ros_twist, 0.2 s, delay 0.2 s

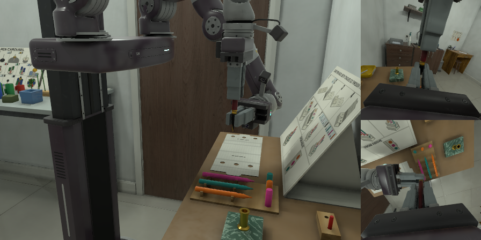R 416 -114 1037, 0 1 -100, -4 -100 -1, 20. L 416 -113 973, -23 -97 0, -97 23 1, 11. Camera 560 -763 1170, -38 88 -29, 92 40 0

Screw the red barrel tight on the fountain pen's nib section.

right_twist: {linear: {x: -0.001, y: 0.002, z: 0.000}, angular: {x: 0.00, y: 0.00, z: 0.00}}
right_gripper: {position: 0.000}
left_twist: {linear: {x: 0.000, y: 0.000, z: 0.000}, angular: {x: 0.00, y: 0.00, z: 0.00}}
left_gripper: {position: 0.000}
